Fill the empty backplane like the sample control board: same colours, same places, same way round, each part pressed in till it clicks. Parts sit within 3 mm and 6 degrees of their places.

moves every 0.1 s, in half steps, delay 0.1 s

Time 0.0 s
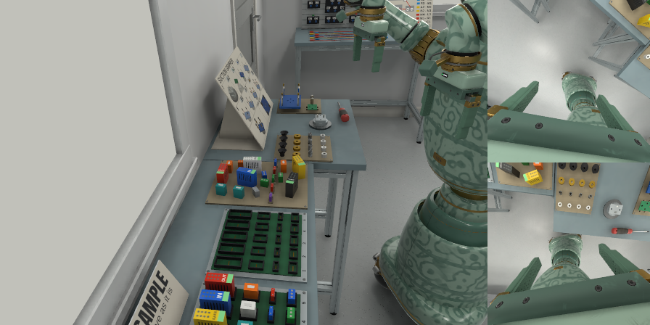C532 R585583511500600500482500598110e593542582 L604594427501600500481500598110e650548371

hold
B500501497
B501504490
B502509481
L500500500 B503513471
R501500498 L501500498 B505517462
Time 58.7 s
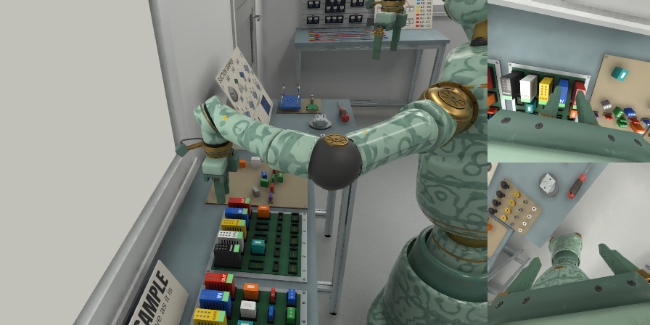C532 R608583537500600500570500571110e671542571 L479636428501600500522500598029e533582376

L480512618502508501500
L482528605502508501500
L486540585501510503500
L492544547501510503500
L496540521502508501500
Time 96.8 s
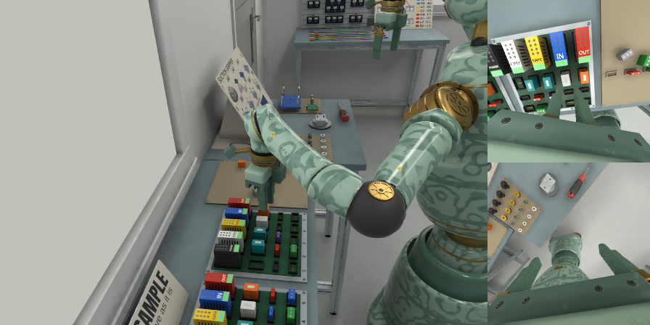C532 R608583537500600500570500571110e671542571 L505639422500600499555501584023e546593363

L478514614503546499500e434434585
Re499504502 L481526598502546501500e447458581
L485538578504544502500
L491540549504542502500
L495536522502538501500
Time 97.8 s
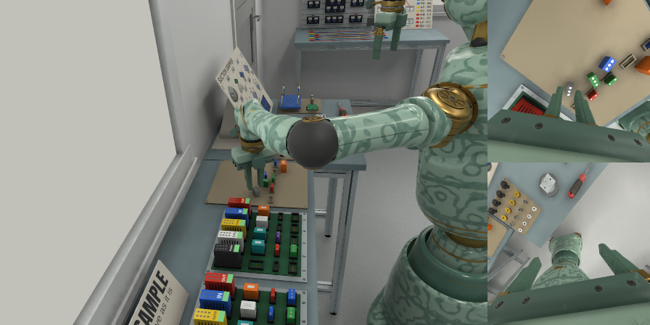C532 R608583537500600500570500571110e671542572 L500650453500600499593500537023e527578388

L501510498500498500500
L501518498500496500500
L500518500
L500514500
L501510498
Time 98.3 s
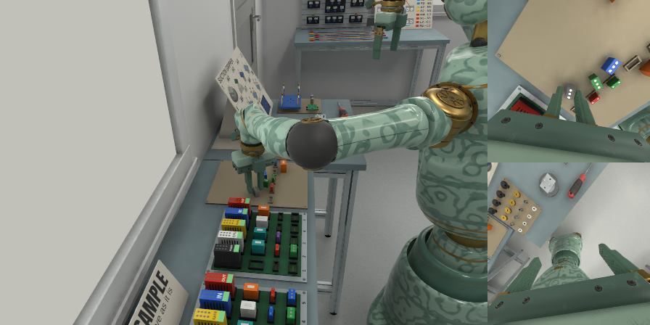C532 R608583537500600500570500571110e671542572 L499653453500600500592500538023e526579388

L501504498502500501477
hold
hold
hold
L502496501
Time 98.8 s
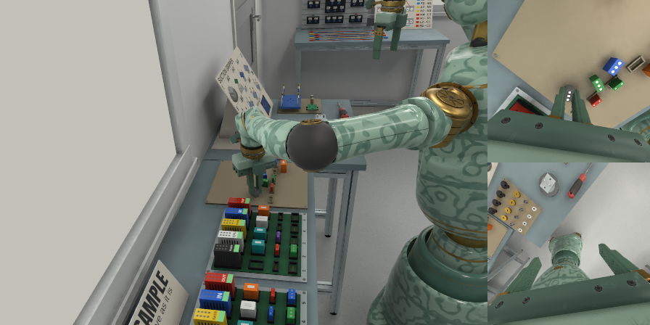C532 R608583537500600500570500571110e671542572 L499654453500600500592500538013e526580388

L502478496500506500500
L504456488500512500500
L512446459500518500500
L520446430498520499500
L527464404498520499500
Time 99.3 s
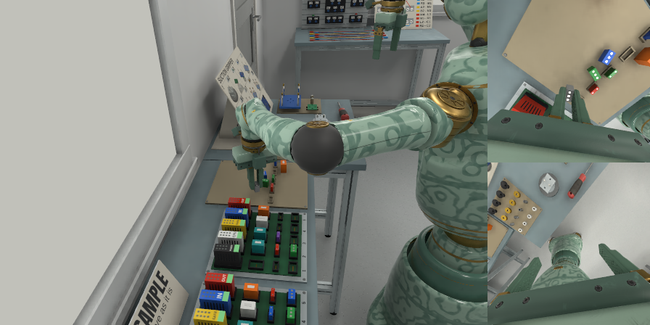C532 R608583538500600500570500571110e671542572 L501646449500600501595500531013e529580382

L530486389498520499500
L531496386498520499500
L532500384498520499500
L533500382498520499500e589562440
L533500382498520499500e593562451
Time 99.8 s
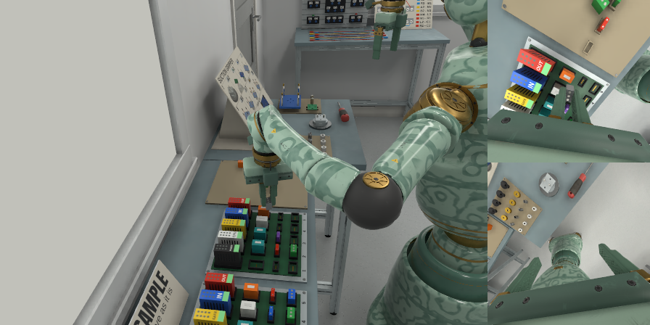C532 R608583537500600500570500571110e671542572 L508641420500600501599500512013e549593360

L531504386498520499500e590546461
L531506388496520500500e588540469
L529514400496520500500e577540481
L524526418498520499500
L515534449498514499500
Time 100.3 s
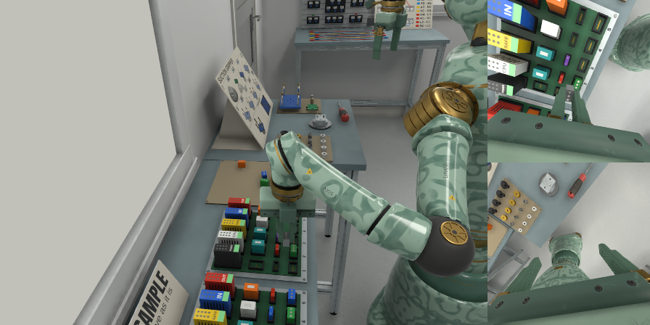C532 R608583537500600500570500571110e671542572 L516643391499600501600501493013e574607350

L506536480498508499500e521514499
L502522496
hold
hold
L500500500
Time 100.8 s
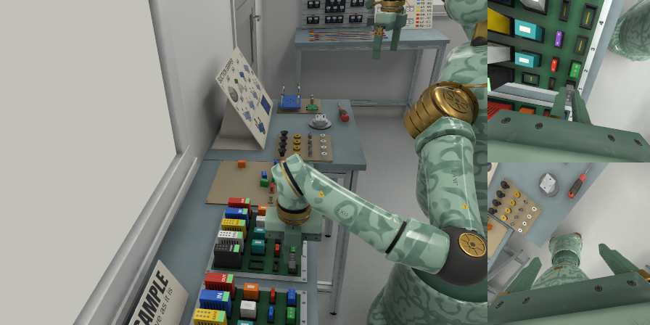C532 R608583537500600500570500571110e671542572 L518649384500600500599500485013e580612349

hold
hold
hold
L500506500
L500512500
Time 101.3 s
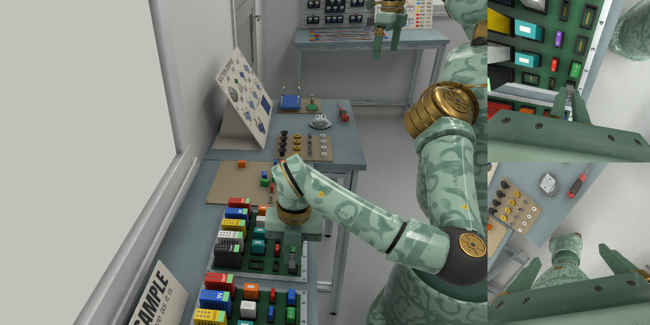C532 R608583537500600500570500571110e671542572 L518649384500600500599500485013e580612349

L501512498500504500500
L501510498500508500500
L500508500500498500500
L500508500500486500500
L500508500500492500500
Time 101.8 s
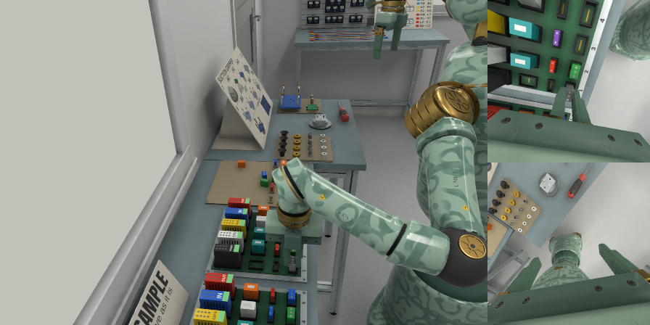C532 R609583537500600500570500571110e671542572 L518651384500600500599500486013e580613350

L498512499500502500500
L498522499
L498532499498502499500e504526509
L498532499
L498518499501500498500
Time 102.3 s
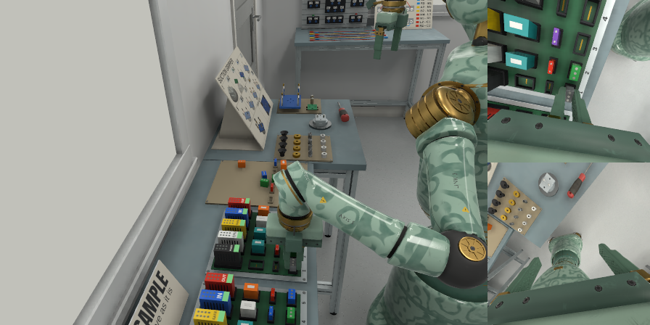C532 R609583537499600500570500571110e671542572 L518654384500600499599500486013e581615350

hold
hold
L500506500
L500496500500500500500
L500494500
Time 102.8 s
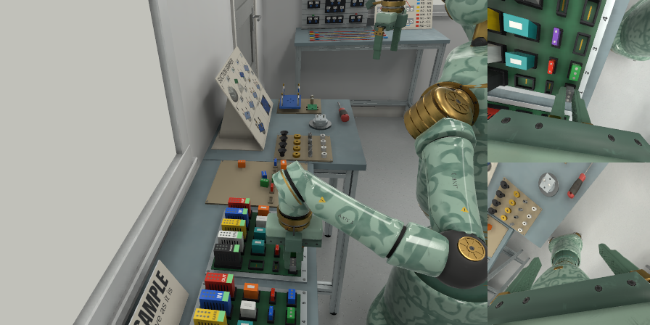C532 R608583537500600500570500571110e671542572 L518654384500600499599500486013e580614350

hold
hold
hold
L500494500500500500510
L500494500500500500508
hold
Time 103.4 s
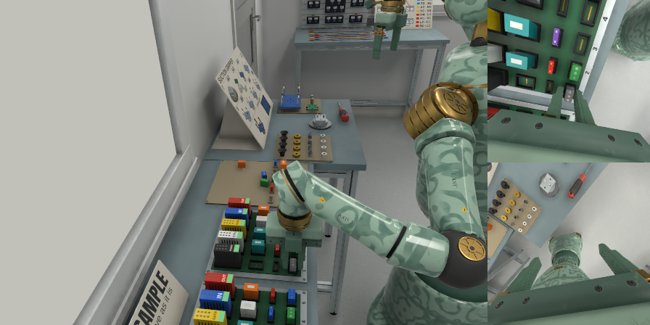C532 R608583537500600500570500571110e671542572 L518653384500600499599500486022e581614350

hold
L502496501
L502478501
L500462509502500501500e487476495
L496464543e466472501
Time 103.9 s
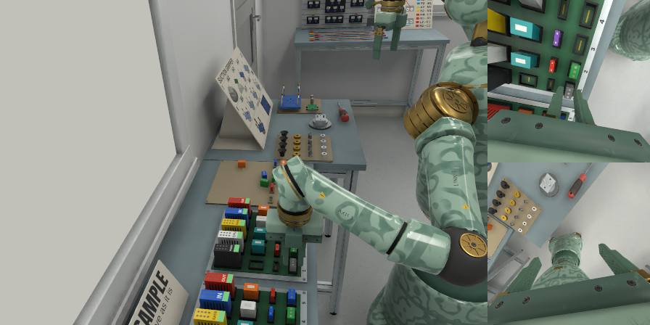C532 R608583537500600500570500571110e671542572 L518650384500600499599500486021e580612349

L492474581500500500495e443468507
L489484605e422460516
L488492611e415462526
L489496614e409460537
L491498614e410456544
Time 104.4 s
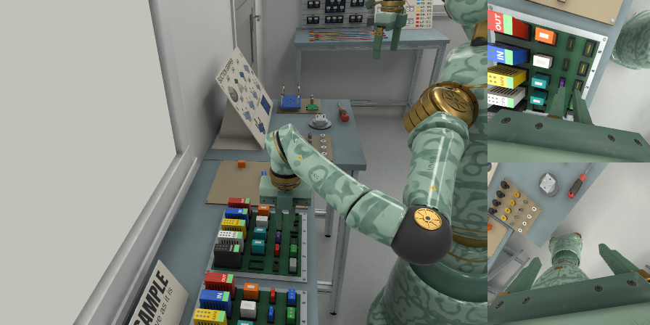C532 R608583537500600500570500571110e671542572 L516645409500600499599500486016e564602352

L491500614
L488498615
L487500613
L488504611
L492508599
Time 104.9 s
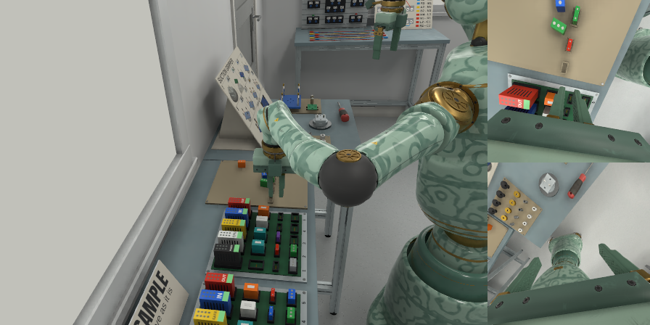C532 R608583537500600500570500571110e671542572 L513645437500600498599500486016e538586369

L492512586
L493518562
L495520536
L496512516
hold
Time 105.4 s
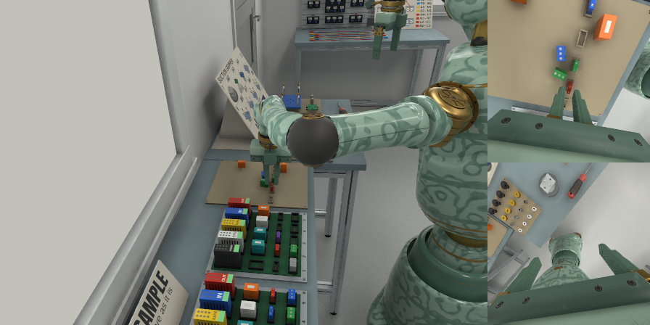C532 R608583537500600500570500571110e671542572 L512650457500600499599500486016e527577388

hold
hold
hold
L502508501
L502516501
L501518498
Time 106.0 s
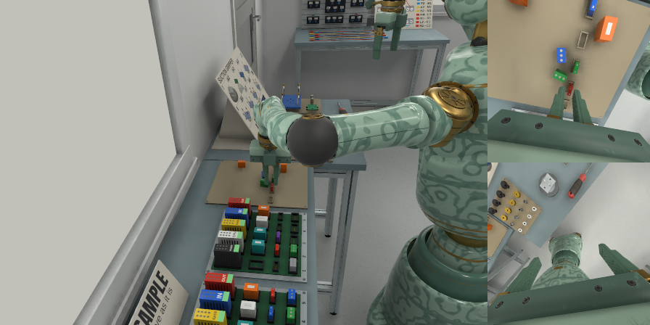C532 R608583537500600500570500571110e671542572 L511651458500600500599500486016e526577389

L501516498
L500510500
L502504501500500500484
hold
hold
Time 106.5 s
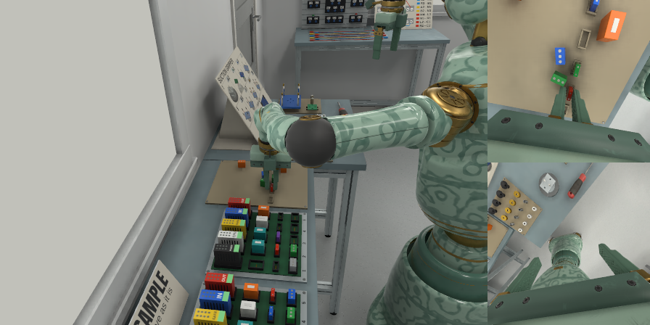C532 R608583537500600500570500571110e671542572 L512654458500600499599500486006e526578389

hold
L498498499
L500482496
L502464487502500501500
L504456462
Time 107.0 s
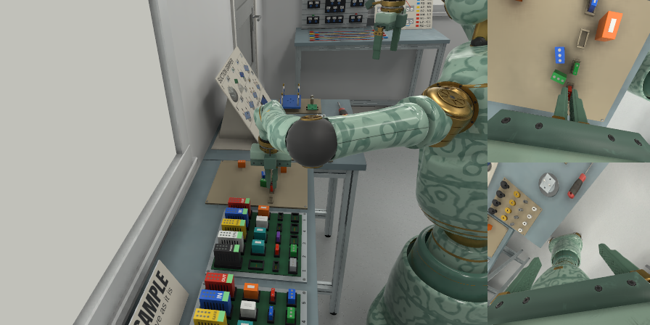C532 R608583537500600500570500571110e671542572 L512652457500600500599500486006e526578389

L509460435
L511474413
L512492403
L511506409
L510514424
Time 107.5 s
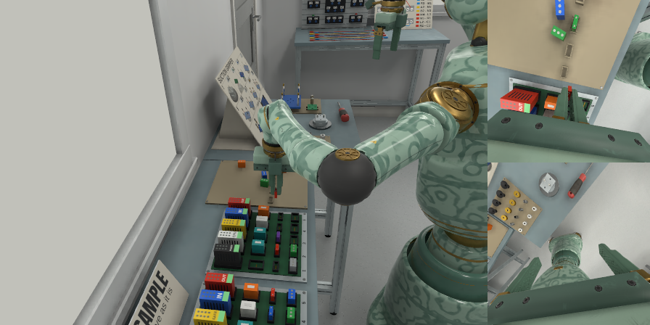C532 R608583537500600500570500571110e671542572 L514645437500600501599501486006e538585370

L507520447
L505524469498500499500
L503516486
hold
hold
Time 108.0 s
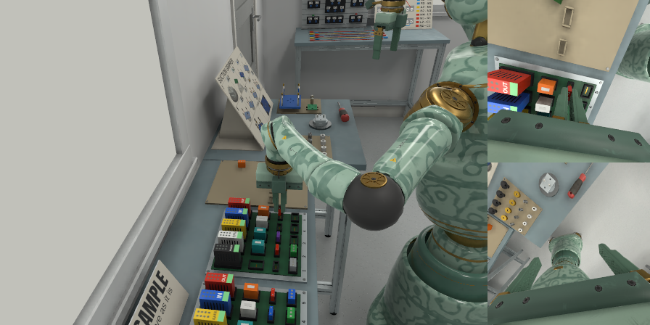C532 R608583537500600500570500571110e671542572 L515649427500600500599500486006e547592361

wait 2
L502506501
L502512501
L503512499500506500500
L501510498500508500500
L498508499500496500500
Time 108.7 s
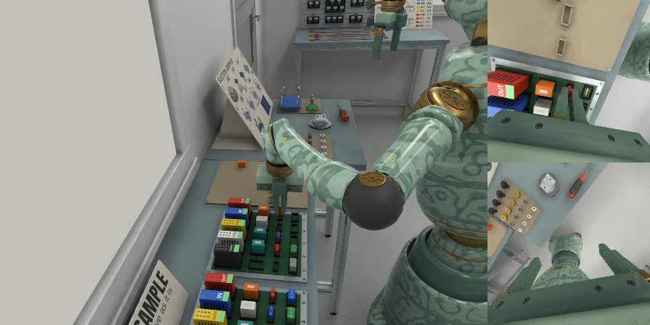C532 R608583537500600500570500571110e671542572 L515651427501600500599499484006e547592361

L498506499500484500500
L498506499500490500500
L498508499500504500500
L498514499
L498522499
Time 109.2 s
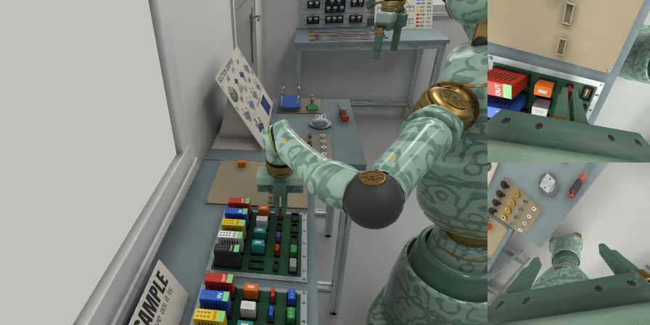C532 R609583537500600500570500571110e671542572 L515652427501600500599499487006e547591362

L498520499
hold
hold
L500506500
L501498498
hold
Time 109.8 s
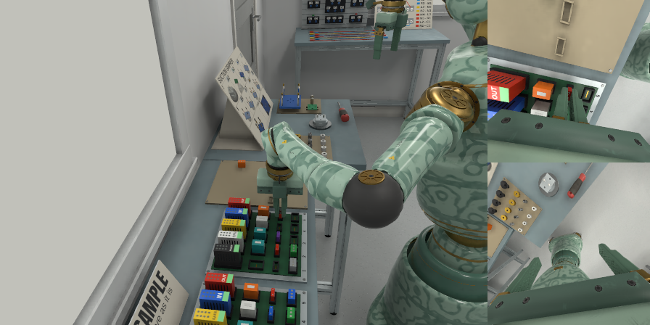C532 R609583537500600500570500571110e671542572 L515653427501600500599499486006e546591362

L500498500
hold
hold
L500498500500500500510
L500498500500500500508
